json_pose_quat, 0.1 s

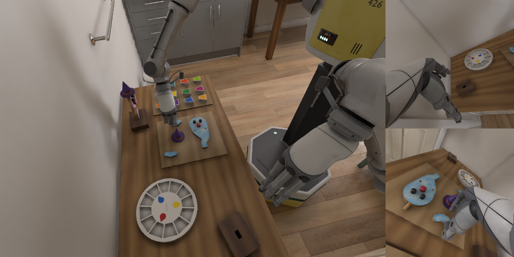R 690 -257 37, -1 -1 -100, 36 93 -1, 17, tips 16 28 122, 18 74 124, 7 47 80, -11 43 72. L 631 238 277, 0 0 -100, -100 0 0, 104, tips 9 10 133, 25 -112 135, 6 -113 135, -11 -113 131. Camera 886 307 689, -29 -57 -77, -85 52 -7
{"right": {"position": [0.690, -0.257, 0.037], "rotation": [0.005, -0.184, -0.983, 0.004], "gripper": 0.017, "thumb": [0.016, 0.028, 0.122], "index": [0.018, 0.074, 0.124], "middle": [0.007, 0.047, 0.080], "ring": [-0.011, 0.043, 0.072]}, "left": {"position": [0.631, 0.238, 0.277], "rotation": [0.000, 0.707, -0.707, -0.001], "gripper": 0.104, "thumb": [0.009, 0.010, 0.133], "index": [0.025, -0.112, 0.135], "middle": [0.006, -0.113, 0.135], "ring": [-0.011, -0.113, 0.131]}}

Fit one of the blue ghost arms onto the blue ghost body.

{"right": {"position": [0.690, -0.257, 0.035], "rotation": [0.002, -0.184, -0.983, 0.004], "gripper": 0.016, "ring": [-0.011, 0.044, 0.071]}}
